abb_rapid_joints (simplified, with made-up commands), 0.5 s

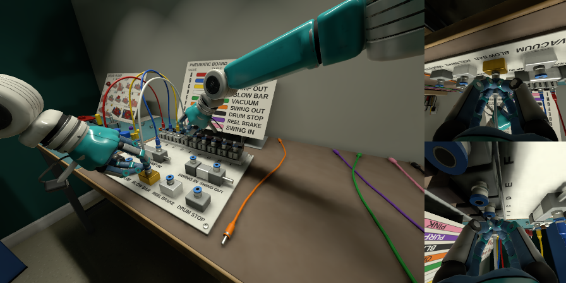R joints 88 10 -97 44 104 -29 -46, 633 85 71, 43 51 -75, -21 86 47, 5, tips 0 -6 122, 1 0 120, 0 12 121, -14 0 122. L joints 30 53 -41 122 52 -58 -33, 443 167 58, 45 -50 -74, 19 86 -47, 5, tips 0 5 122, 2 0 120, 0 -13 121, -14 0 122. Torso joints 485. Base. Head 0 25. Camera 164 -1 250, 91 0 -42, 0 -100 0
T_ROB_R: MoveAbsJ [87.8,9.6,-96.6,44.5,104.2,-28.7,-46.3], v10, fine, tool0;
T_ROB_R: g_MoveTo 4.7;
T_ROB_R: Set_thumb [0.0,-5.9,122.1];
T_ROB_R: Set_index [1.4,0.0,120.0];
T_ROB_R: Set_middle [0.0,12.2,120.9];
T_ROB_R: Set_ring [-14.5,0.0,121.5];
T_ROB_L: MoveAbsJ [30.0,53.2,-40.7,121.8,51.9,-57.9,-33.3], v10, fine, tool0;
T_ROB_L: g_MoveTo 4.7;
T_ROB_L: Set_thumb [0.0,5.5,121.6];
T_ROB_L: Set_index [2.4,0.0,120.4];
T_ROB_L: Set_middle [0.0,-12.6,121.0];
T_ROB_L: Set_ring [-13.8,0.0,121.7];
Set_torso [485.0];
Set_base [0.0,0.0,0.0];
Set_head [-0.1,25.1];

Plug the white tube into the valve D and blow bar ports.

T_ROB_R: MoveAbsJ [88.3,9.6,-96.3,44.6,104.3,-30.7,-46.1], v10, fine, tool0;
T_ROB_R: g_MoveTo 0.0;
T_ROB_R: Set_thumb [0.0,21.8,98.2];
T_ROB_R: Set_index [-31.6,0.0,83.4];
T_ROB_R: Set_middle [0.0,-22.1,89.2];
T_ROB_R: Set_ring [22.3,0.0,89.3];
T_ROB_L: MoveAbsJ [31.1,53.1,-41.2,121.7,52.9,-59.9,-32.8], v10, fine, tool0;
T_ROB_L: g_MoveTo 0.0;
T_ROB_L: Set_thumb [0.0,-21.3,98.4];
T_ROB_L: Set_index [-31.7,0.0,83.6];
T_ROB_L: Set_middle [0.0,22.5,89.4];
T_ROB_L: Set_ring [23.1,0.0,89.0];
Set_torso [483.9];
Set_base [0.1,0.0,0.0];
